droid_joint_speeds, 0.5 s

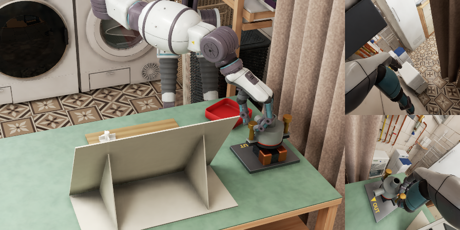R joints 95 21 -82 68 81 -52 -6, 879 45 139, 0 0 -100, 62 78 0, 16, tips 23 40 153, 34 75 154, 8 77 154. L joints 34 46 37 87 49 -95 -27, 572 775 199, 0 0 -100, -100 0 0, 119, tips 21 13 152, 30 -130 154, 6 -130 154. Torso joints 514. Camera 2231 -368 1035, -84 11 -53, 12 99 2

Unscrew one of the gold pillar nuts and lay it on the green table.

[0.06, -0.01, -0.15, 0.31, -0.98, -0.30, 1.89, 0.83, 0.001, -0.029, 0.005, 0.003, 0.014, 0.003, 0.000, 0.018, 0.005, 0.00, 0.00, 0.00, 0.00, 0.00, 0.00, 0.00, 0.00, 0.000, 0.000, 0.000, 0.000, 0.000, 0.000, 0.000, 0.000, 0.000, 0.000]
